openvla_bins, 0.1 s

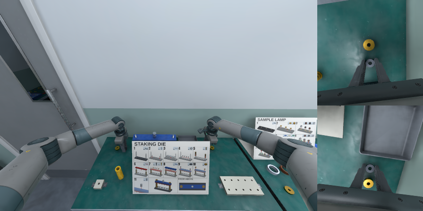R 358 325 843, 0 84 55, 0 -55 84, 29. L -260 328 838, 0 84 55, -1 -55 84, 29. Base. Camera 1551, 0 -84 -55

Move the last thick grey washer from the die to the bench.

128 129 129 128 128 128 51 128 129 129 128 128 128 51 128 128 128
